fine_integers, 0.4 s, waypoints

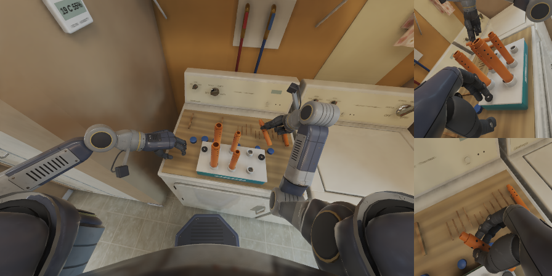R 495 -256 1092, 22 61 -76, 54 -73 -42, 13, tips 15 33 124, 23 61 125, 6 62 125, -10 42 56, -22 42 51. L 355 117 1101, 9 -26 -96, -33 90 -27, 35, tips 15 -22 125, 24 -72 126, 7 -72 126, -10 -40 66, -21 -39 60. Base. Head 0 55. Camera 105 1 1564, 57 0 -82, 0 -100 0
49463,-25601,109245,-24307,-6320,-5239,1312,1473,3344,12362,2325,6147,12486,587,6164,12469,-957,4168,5622,-2172,4156,5146,35498,11698,110080,-5279,30211,-4214,3521,1497,-2167,12462,2420,-7171,12552,663,-7205,12564,-986,-4022,6606,-2137,-3889,5964,0,0,0,0,9594

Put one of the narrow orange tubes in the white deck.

43071,-23134,109263,-18599,-10186,-7366,0,1703,5384,11544,2170,5029,12111,537,5104,11990,-1058,4362,5537,-2169,4148,5055,35501,11703,110078,-5282,30209,-4227,3560,1446,-2114,12466,2425,-7238,12548,665,-7197,12565,-992,-4025,6580,-2092,-3947,5886,-1,-7,-1,-20,9589
